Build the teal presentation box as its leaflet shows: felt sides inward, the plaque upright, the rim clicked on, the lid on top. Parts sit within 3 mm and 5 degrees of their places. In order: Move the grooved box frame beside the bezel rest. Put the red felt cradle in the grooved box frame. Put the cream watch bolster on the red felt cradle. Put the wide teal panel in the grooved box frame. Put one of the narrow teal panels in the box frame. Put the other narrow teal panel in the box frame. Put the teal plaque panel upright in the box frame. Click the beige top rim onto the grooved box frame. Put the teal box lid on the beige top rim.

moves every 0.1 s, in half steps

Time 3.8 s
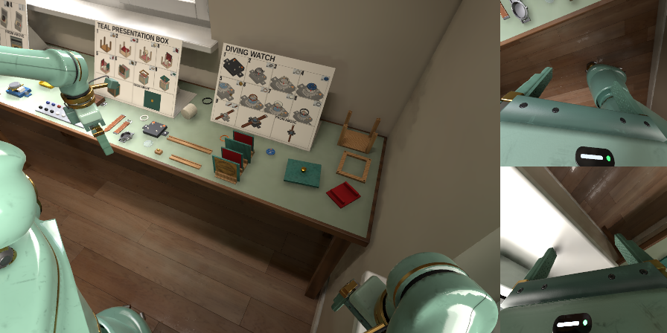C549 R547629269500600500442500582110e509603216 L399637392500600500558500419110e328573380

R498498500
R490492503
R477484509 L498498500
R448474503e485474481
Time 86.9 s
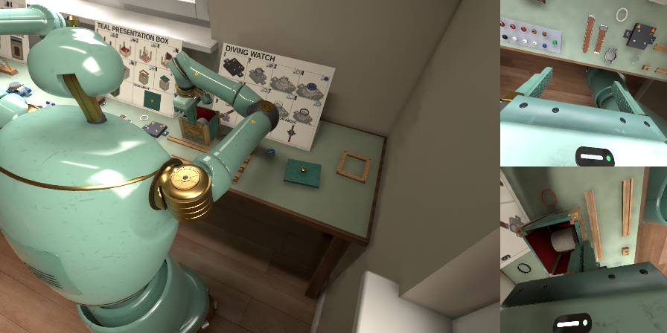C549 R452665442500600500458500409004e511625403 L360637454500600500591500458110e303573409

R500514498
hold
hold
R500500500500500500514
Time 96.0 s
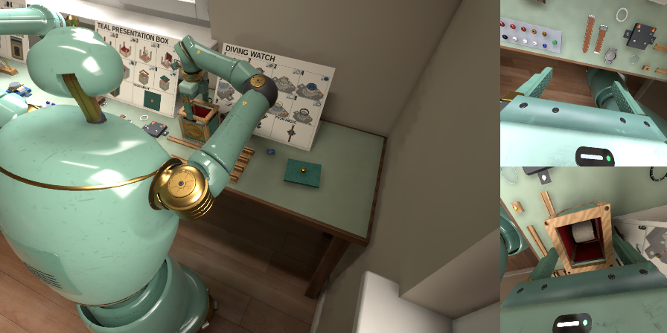C549 R456657453500600500542500591099e508604402 L360637454500600500591500458110e303573409

R500502498
hold
hold
hold
R498502500
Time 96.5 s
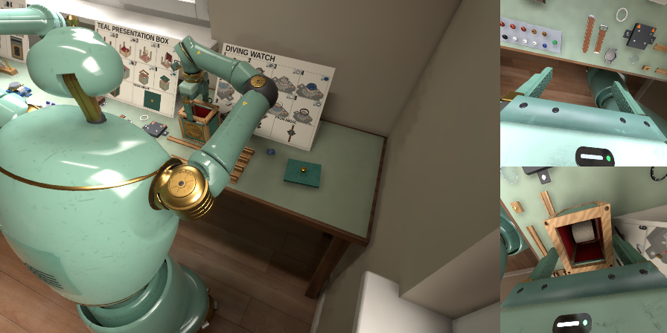C549 R456658453500600500542500591099e508604402 L360637454500600500591500458110e303573409

R498508502
R500510502
R500510500
R500510498
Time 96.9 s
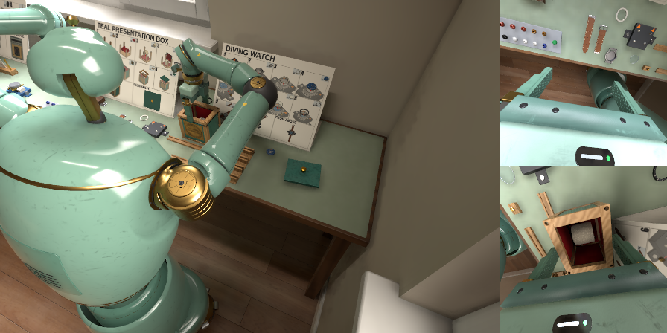C549 R456660453500600500542500591099e508606402 L360637454500600500591500458110e303573409

R500510498
R500510498
R500510498
hold
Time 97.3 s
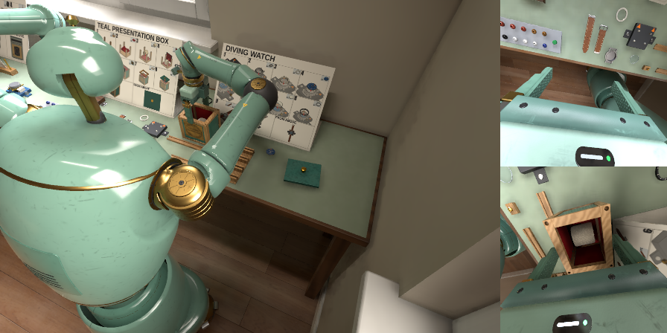C549 R456662453500600500542500591099e508607403 L359637454500600500591500458110e303573409

hold
R500502500
R500496500
hold
R500494498
hold
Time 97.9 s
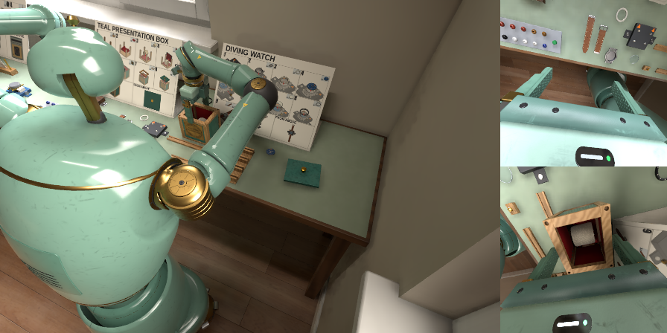C549 R456662453500600500542500591099e508607403 L360637454500600500591500458110e303573409

hold
hold
R500500500
R500502500
hold
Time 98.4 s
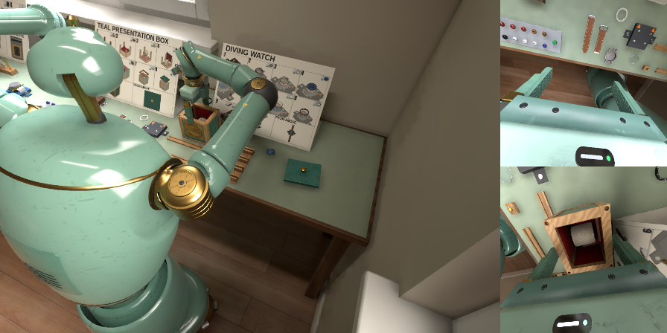C549 R456662453500600500542500591099e508607403 L360637454500600500591500458110e303573409

hold
R498500498500500500514
hold
hold
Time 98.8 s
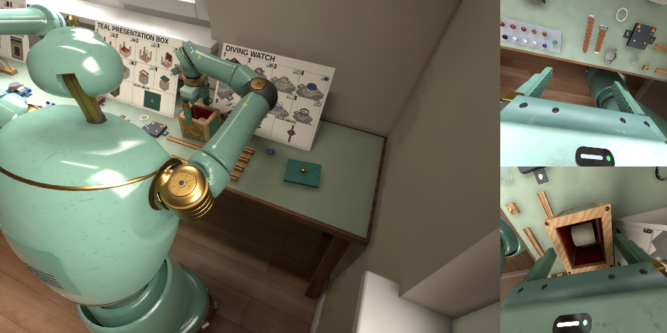C549 R455662453500600500542500591110e508607403 L360637454500600500591500458110e303573409

R500498500
hold
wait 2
R504482496
R515466491500504500487
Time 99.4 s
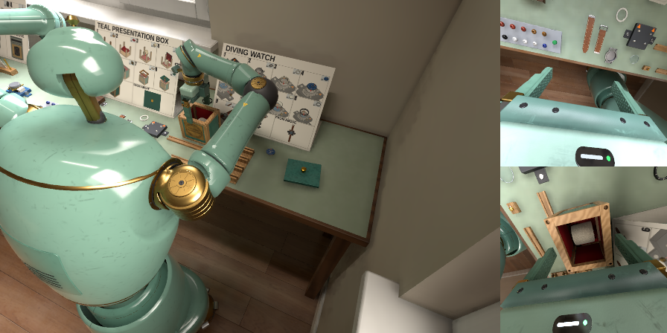C549 R456659453500600500542500591107e509606402 L360637454500600500591500458110e303573409

R550466473500518500500
R587478453500534500485
R609488440500544500500
R614494434498548500484
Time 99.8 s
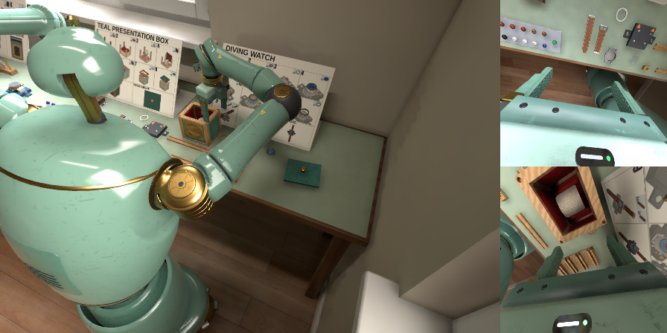C549 R475655443500600501564500577068e522604391 L360637454500600500591500458110e303573409

R614500434498550500500
R614506436498552500485
R613510438498552498500
R614512436498550498488
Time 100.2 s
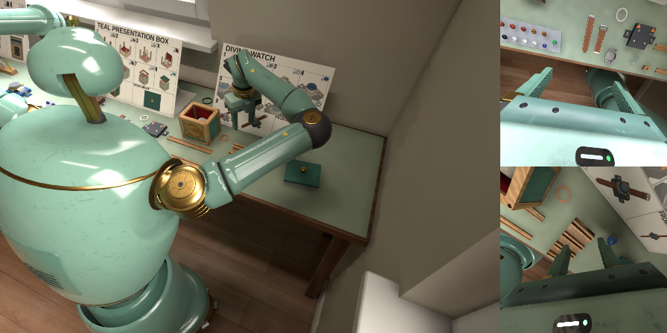C549 R500657430500600501588500548040e537606371 L360637454500600500591500458110e303573409

R614514436498550500500
R614516434498552500500
R614518434498552498500
R612522434498550498500
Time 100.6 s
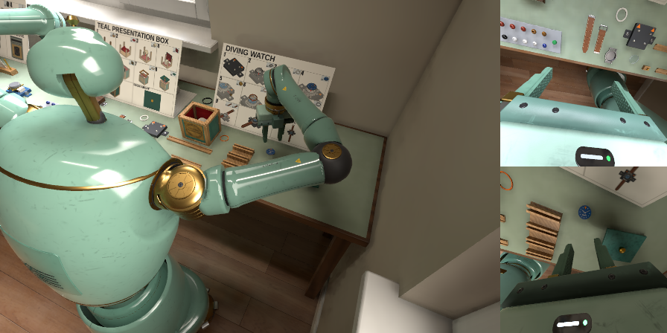C549 R524661416500600500599500512039e545611349 L360637454500600500591500458110e303573409

R612528436500550498500
R607534440500548498500
R593542449498540498500
R574546460498528500500
